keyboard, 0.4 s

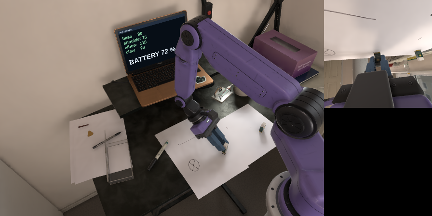R 148 703 465, 58 68 -45, 61 0 79, 18. Camera 737, -7 73 68, 100 9 0

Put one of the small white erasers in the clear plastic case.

> a14 r34 s2 x6
